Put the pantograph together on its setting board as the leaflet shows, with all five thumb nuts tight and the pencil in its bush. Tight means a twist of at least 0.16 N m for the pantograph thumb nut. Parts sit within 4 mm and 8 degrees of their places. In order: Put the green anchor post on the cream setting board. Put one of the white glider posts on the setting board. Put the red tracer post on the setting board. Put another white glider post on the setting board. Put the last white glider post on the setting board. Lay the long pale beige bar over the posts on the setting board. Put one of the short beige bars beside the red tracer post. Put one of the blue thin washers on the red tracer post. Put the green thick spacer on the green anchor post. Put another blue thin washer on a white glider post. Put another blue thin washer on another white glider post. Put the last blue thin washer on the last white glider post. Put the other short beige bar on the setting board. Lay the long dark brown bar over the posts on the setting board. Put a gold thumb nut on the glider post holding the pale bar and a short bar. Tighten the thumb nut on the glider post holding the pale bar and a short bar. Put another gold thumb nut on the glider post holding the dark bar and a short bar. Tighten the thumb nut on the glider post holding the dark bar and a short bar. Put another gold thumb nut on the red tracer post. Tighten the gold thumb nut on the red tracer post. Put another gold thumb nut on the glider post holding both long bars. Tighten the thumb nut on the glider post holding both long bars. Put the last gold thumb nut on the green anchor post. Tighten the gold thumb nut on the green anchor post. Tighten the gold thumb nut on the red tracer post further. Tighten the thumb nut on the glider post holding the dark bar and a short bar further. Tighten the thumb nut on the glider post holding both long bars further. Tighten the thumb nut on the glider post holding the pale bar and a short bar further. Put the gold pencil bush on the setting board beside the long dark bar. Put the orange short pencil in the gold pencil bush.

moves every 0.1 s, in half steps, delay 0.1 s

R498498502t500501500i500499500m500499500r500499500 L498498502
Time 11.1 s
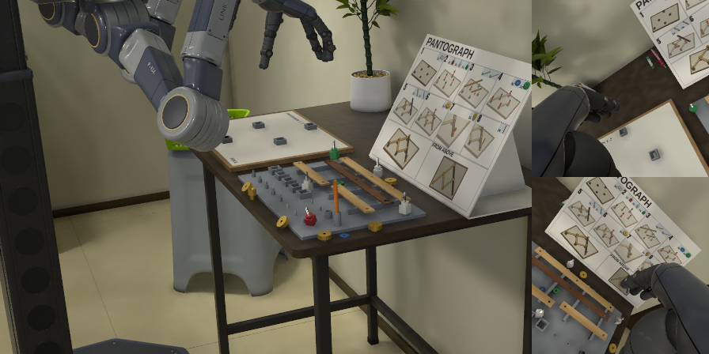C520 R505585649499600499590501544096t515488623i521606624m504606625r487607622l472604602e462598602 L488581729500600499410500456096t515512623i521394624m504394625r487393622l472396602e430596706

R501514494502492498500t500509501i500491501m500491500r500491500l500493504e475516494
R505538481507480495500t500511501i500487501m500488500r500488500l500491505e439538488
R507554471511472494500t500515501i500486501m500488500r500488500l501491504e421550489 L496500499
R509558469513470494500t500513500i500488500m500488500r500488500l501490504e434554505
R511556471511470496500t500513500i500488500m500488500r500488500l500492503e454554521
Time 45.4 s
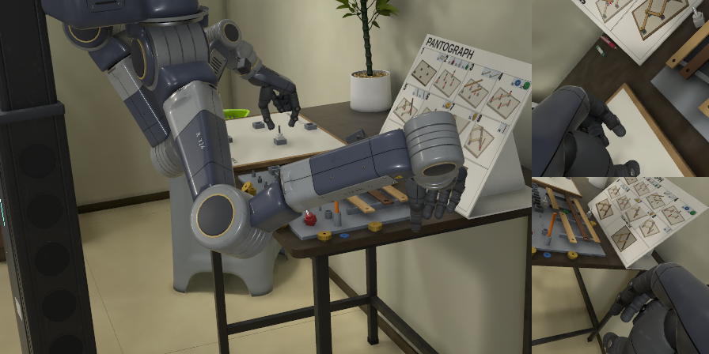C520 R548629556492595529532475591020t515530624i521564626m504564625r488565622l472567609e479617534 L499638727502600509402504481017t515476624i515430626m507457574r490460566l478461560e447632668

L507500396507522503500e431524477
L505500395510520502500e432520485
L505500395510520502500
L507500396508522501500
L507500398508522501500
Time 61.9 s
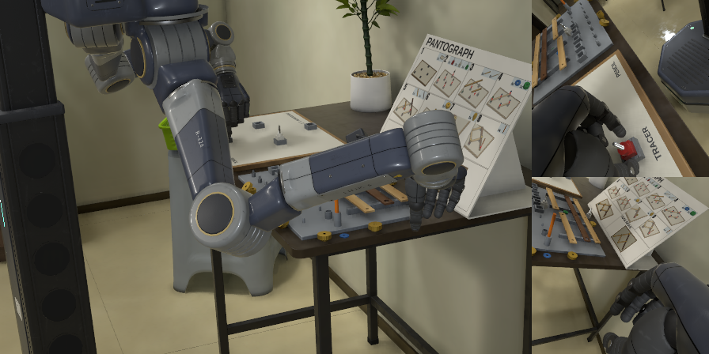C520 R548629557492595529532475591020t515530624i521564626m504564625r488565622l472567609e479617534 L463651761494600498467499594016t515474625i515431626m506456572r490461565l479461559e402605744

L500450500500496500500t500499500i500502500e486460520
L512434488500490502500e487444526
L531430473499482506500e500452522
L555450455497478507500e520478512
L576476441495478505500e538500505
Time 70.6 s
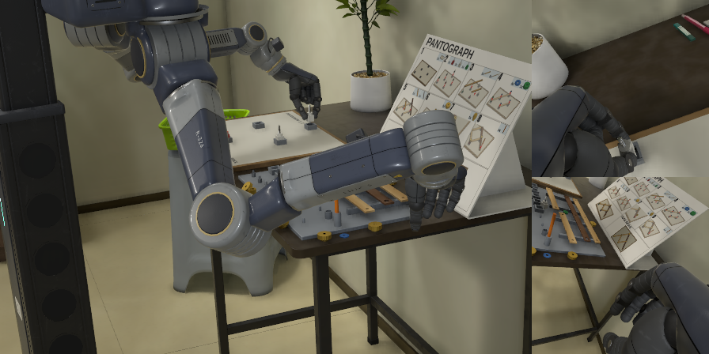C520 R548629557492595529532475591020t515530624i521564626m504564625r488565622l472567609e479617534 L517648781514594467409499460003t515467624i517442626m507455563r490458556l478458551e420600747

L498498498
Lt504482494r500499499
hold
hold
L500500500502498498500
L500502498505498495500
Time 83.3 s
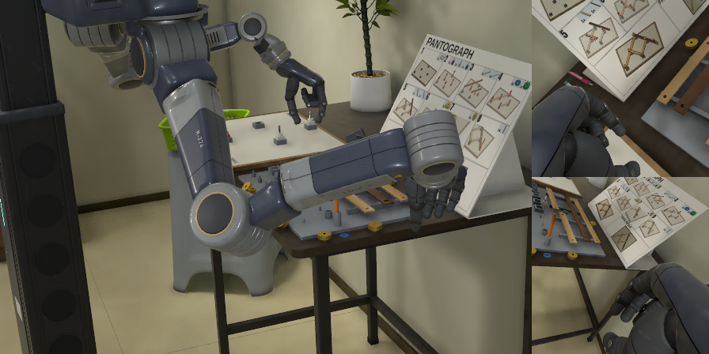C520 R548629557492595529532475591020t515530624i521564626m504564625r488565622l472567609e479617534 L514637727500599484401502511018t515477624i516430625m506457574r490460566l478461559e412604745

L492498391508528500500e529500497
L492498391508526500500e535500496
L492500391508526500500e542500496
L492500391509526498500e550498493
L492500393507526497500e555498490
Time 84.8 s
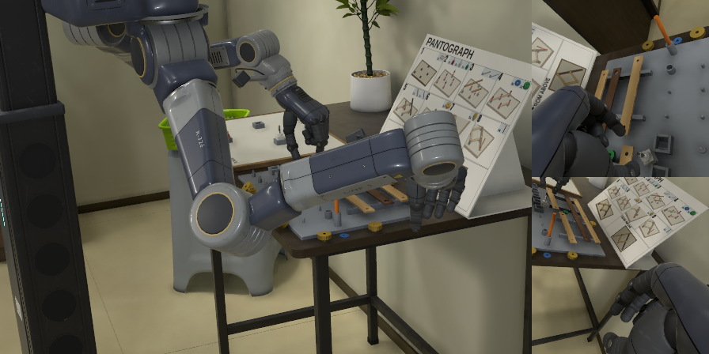C520 R548629557492595529532475591020t515530624i521564626m504564625r488565622l472567609e479617534 L510640669500600500417500556018t515477624i516430625m506457574r490460566l478461559e435605740

L495536503498504500500
L495540503500504500500
L498536502
L498530500
L498522500
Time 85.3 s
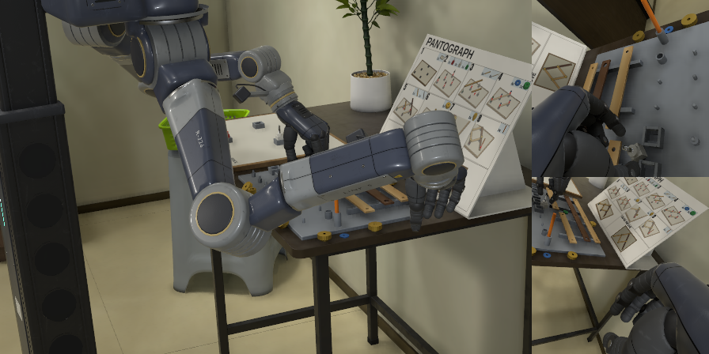C520 R548629557492595529532475591020t515530624i521564626m504564625r488565622l472567609e479617534 L510649670499600499418500558018t515477624i516430625m506457574r490460566l478461559e432609738

L498516502
L498512502
L498508502
L498504500
hold
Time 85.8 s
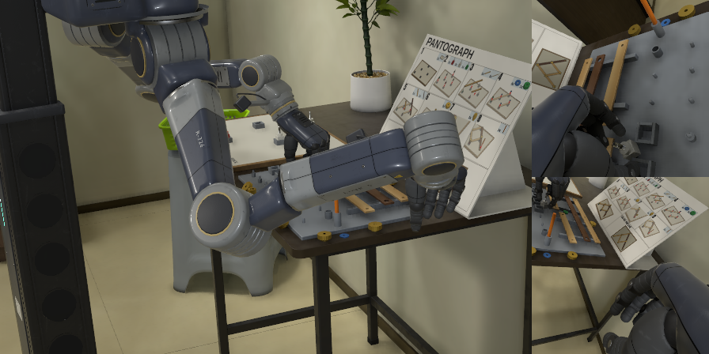C520 R548629557492595529532475591020t515530624i521564626m504564625r488565622l472567609e479617534 L510652670499600499418500558018t515477624i516430625m506457574r490460566l478461559e430611737

hold
Lt500495500i499503500
Lt500494500i499504500
L498500502
Lt500495500i500505500
Lt500496500
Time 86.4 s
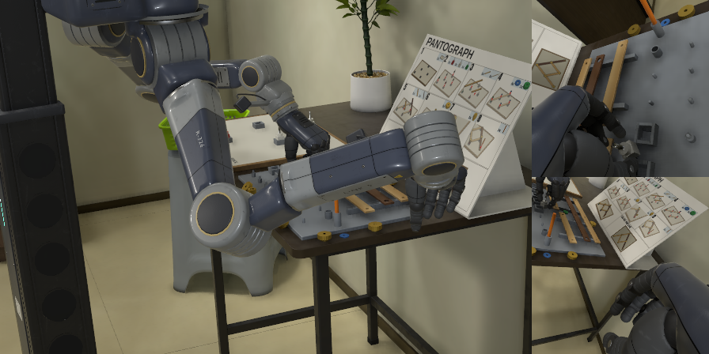C520 R548629557492595529532475591020t515530624i521564626m504564625r488565622l472567609e479617534 L510653670500600499418500558012t515472625i515433625m506457574r490460566l478461559e430611737

Lt500496500i501505500
Lt500495500i501505500
Lt500495500i501505500
Lt500495500i500505500
Lt500496498i500504498
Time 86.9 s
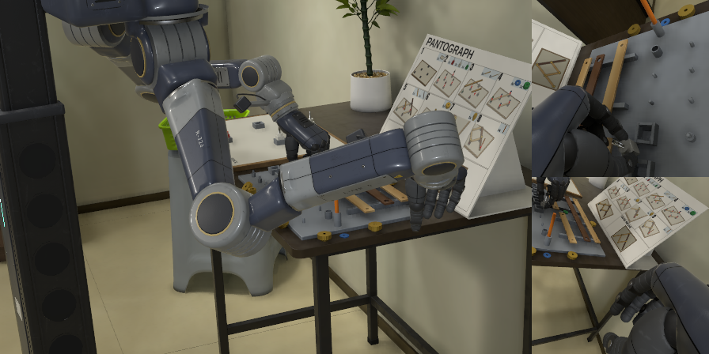C520 R548629557492595529532475591020t515530624i521564626m504564625r488565622l472567609e479617534 L510653670499600499418500558005t515467625i516438626m506457574r490460566l478461559e430611737

Lt501489496i501510496m500500498r500500498l500500498
Lt502483494i503516494m501500497r500500497l501500497
Lt502482494
Li502515495m500500497r500500497l501499498
Lm500500497r500500497l501500498
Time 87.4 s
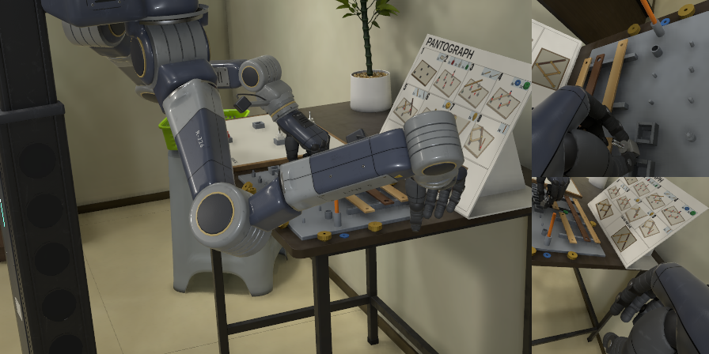C520 R548629557492595529532475591020t515530624i521564626m504564625r488565622l472567609e479617534 L510653670499600499418500558002t515466624i517440625m507457571r490460563l479461557e430611737

Lm500500497l500500498
Lm500500497r500500497l500500498
hold
Lm500500497r500499497l500499498
hold
L496500501m500500497l500499498
Lr499499498
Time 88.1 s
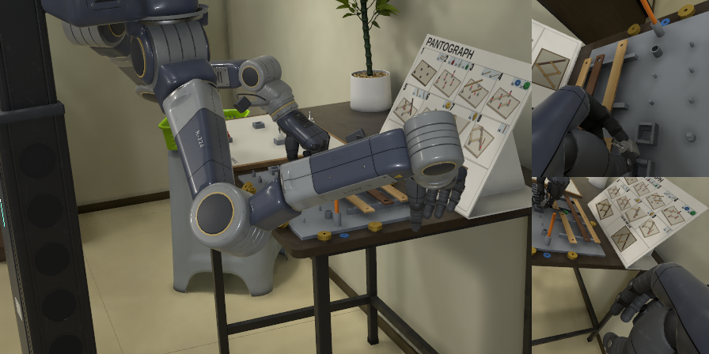C520 R548629557492595529532475591020t515530624i521564626m504564625r488565622l472567609e479617534 L510653670499600499418500558002t515466624i516440625m507456566r491459558l479459553e430611737

hold
Lm500499499r499499499l500499499
hold
L498490502m500499499r500498499e507490507
L497470504
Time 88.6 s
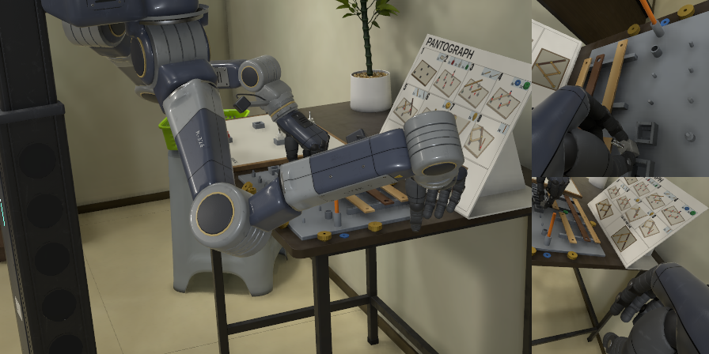C520 R548629556492595529532475591020t515530624i521564626m504564625r488565622l472567609e479617534 L509653670500600499418500558002t514465624i516440625m507456563r490458556l478458551e430611737

L494452519500494500500
L490442543500488500500
L484450566498482498500
L479470588498478498500
L475488599498476500500e424494516
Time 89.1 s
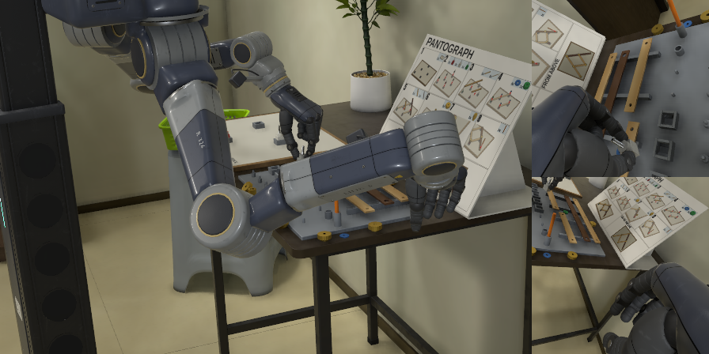C520 R548629557492595529532475591020t515530624i521564626m504564625r488565622l472567609e479617534 L508641678500600499414501551002t515465624i516440625m507455563r490457555l478458551e426607742

L475494603498476500500e422494512
L475496603500476498500e426496504
L477498603500476498500e431498499
L477500603500476498500e438496496
L477500603500476500500
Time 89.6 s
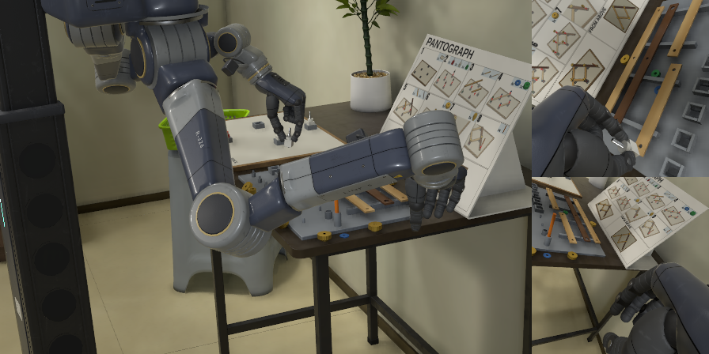C520 R548629557492595529532475591020t515530624i521564626m504564625r488565622l472567609e479617534 L501640709502600498404503528002t515465624i516440625m507455563r490457555l478458551e405606744

L477498603500476500500
L477498601500476498500
L477498601500476498500e463496493
L475500601500476498500e468492496
L475500601500476498500e474492497
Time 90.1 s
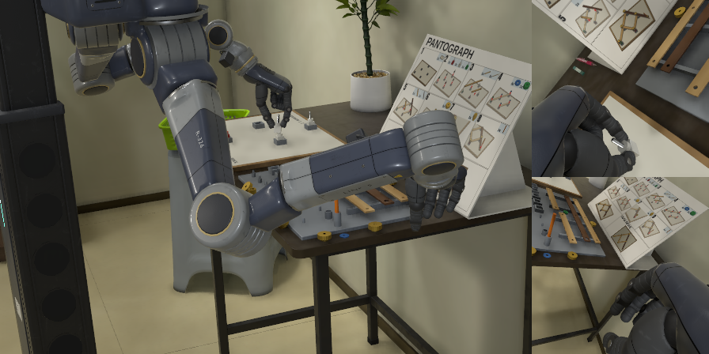C520 R548629557492595529532475591020t515530624i521564626m504564625r488565622l472567609e479617534 L496639734504600498400504508002t515465624i516440625m507455563r490457555l478458551e392605742

L475500601500476498500e480494496
L475498601500476498500e488492500
L477498601502476498500e492494500
L477498601502476498500e497492504
L475500601500476498500e501490506
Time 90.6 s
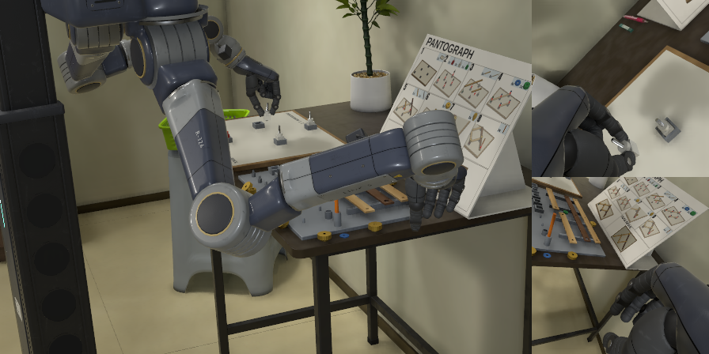C520 R548629557492595529532475591020t515530624i521564626m504564625r488565622l472567609e479617534 L490639762506600499401506485002t515465624i516440625m507455563r490457555l478458551e387603741

L476504595500478498500e505492507
L480510586502480498500e509494506
L486518566502482498500e509500504
L490526545502486498500
L494528523502492500500
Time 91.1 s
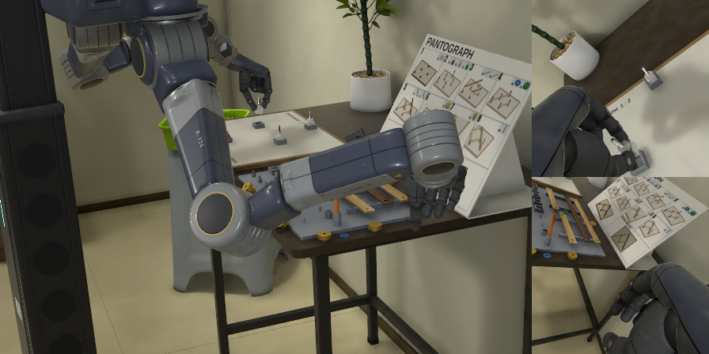C520 R548629557492595529532475591020t515530624i521564626m504564625r488565622l472567609e479617534 L485643788507600501407507465002t515465624i516440625m507455563r490457555l478458551e388602743

L496524511502496500500
L497516506
hold
hold
hold
hold
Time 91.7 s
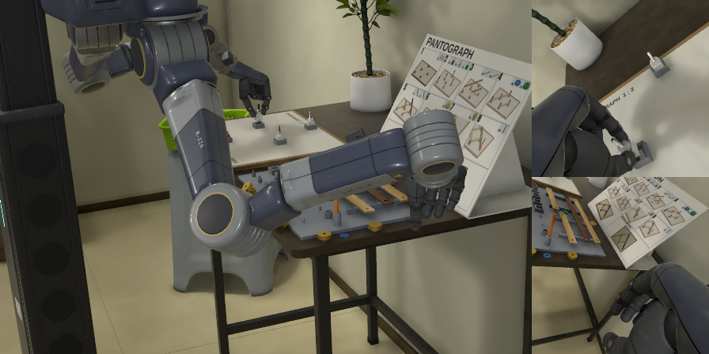C520 R548629557492595529532475591020t515530624i521564626m504564625r488565622l472567609e479617534 L485647791507600502408507462002t515465624i516440625m507455563r490457555l478458551e389604742

L498498498
hold
L498498498
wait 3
L498502500499500496500
L496506497498498489500
L494508499498498489500
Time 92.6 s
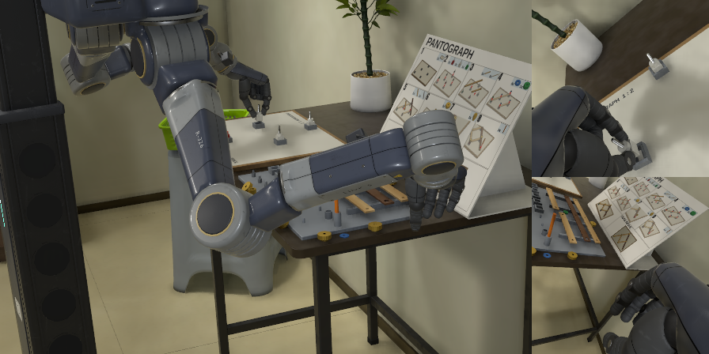C520 R548629557492595529532475591020t515530624i521564626m504564625r488565622l472567609e479617534 L485647790509600501408509462002t515465624i516440625m507455563r490457555l478458551e389604741

L494506499
L496506499500500498500t504484494i503516494
L498504500
L498504500
L500506498
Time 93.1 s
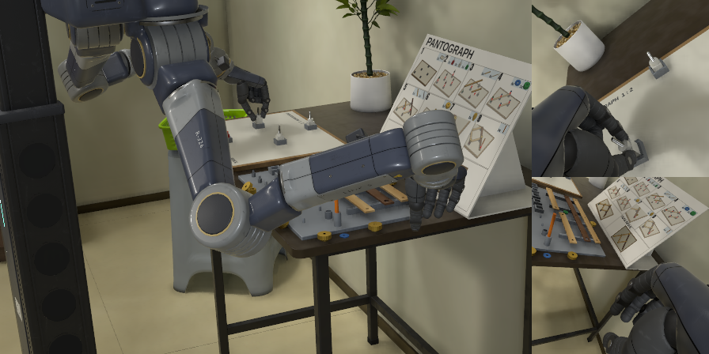C520 R548629557492595529532475591020t515530624i521564626m504564625r488565622l472567609e479617534 L484649790513599501409513461002t516465624i516440625m507455563r490457555l478458551e388607739

L500508498t501485495
L498500500
hold
hold
L498496498
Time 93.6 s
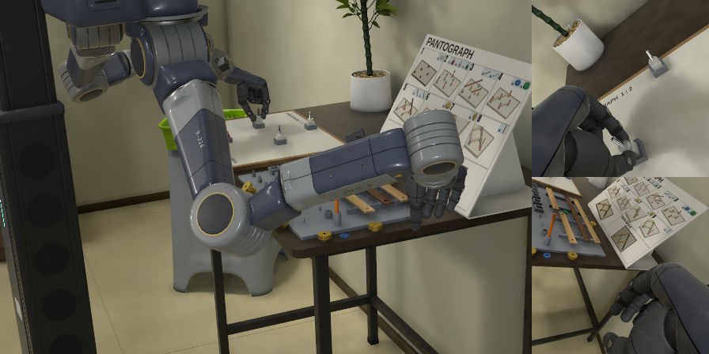C520 R548629557492595529532475591020t515530624i521564626m504564625r488565622l472567609e479617534 L484650790513599501409513461002t515465624i516440625m507455563r490457555l478458551e388608739

hold
hold
hold
L500500500
L500502500
